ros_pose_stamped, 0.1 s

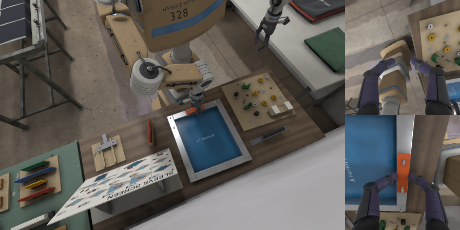R 332 -131 43, -1 0 -100, -98 22 1, 21, tips 0 -19 145, 0 19 146. L 257 311 161, 0 0 -100, 90 -43 0, 34, tips 0 26 146, 0 -25 147. Base. Camera 631 -388 836, -38 16 -91, 53 85 -7
right_pose: {position: {x: 0.3321, y: -0.1308, z: 0.0430}, orientation: {x: 0.624, y: -0.781, z: -0.002, w: 0.004}}
right_gripper: {position: 0.0214}
right_thumb: {thumb_x: 0.0000, thumb_y: -0.0188, thumb_z: 0.1455}
right_index: {index_x: 0.0000, index_y: 0.0193, index_z: 0.1461}
left_pose: {position: {x: 0.2569, y: 0.3110, z: 0.1607}, orientation: {x: 0.846, y: 0.533, z: -0.002, w: 0.002}}
left_gripper: {position: 0.0339}
left_thumb: {thumb_x: 0.0000, thumb_y: 0.0256, thumb_z: 0.1461}
left_index: {index_x: 0.0000, index_y: -0.0248, index_z: 0.1468}
base: {forward: 0.0000, left: 0.0000, turn_left: 0.000}

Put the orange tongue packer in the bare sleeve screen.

right_pose: {position: {x: 0.3321, y: -0.1307, z: 0.0368}, orientation: {x: 0.624, y: -0.781, z: -0.002, w: 0.003}}
right_gripper: {position: 0.0063}
right_thumb: {thumb_x: 0.0000, thumb_y: -0.0066, thumb_z: 0.1416}
right_index: {index_x: 0.0000, index_y: 0.0004, index_z: 0.1392}
left_pose: {position: {x: 0.2569, y: 0.3110, z: 0.1606}, orientation: {x: 0.846, y: 0.533, z: -0.001, w: 0.001}}
left_thumb: {thumb_x: 0.0000, thumb_y: 0.0252, thumb_z: 0.1462}
left_index: {index_x: 0.0000, index_y: -0.0251, index_z: 0.1470}
base: {forward: 0.0002, left: -0.0002, turn_left: 0.000}
